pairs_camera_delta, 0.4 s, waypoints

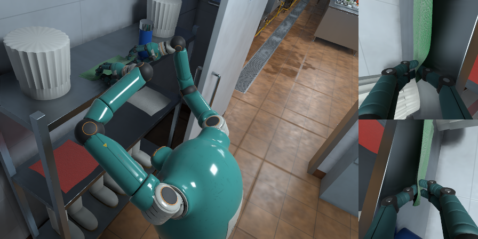R -228 -293 1238, -95 23 21, -32 -71 -63, 0, tips 0 -7 146, 12 9 148, -12 10 147. L -330 -189 1090, -84 -5 54, 23 87 44, 0, tips 0 6 146, 12 -7 147, -12 -6 147. Camera 1950, 18 -75 -64

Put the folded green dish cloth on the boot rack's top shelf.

R: position x=+1 y=+1 z=+1 rotation rx=+0.0 ry=+0.0 rz=-0.2 grip=+19 thumb thumb_x=+0 thumb_y=-13 thumb_z=-1 index index_x=+0 index_y=+10 index_z=-1 middle middle_x=+0 middle_y=+8 middle_z=+0 | L: position x=+0 y=+1 z=+0 rotation rx=-0.1 ry=-0.1 rz=-0.1 grip=+19 thumb thumb_x=+0 thumb_y=+14 thumb_z=-1 index index_x=+0 index_y=-11 index_z=+0 middle middle_x=+0 middle_y=-13 middle_z=+0
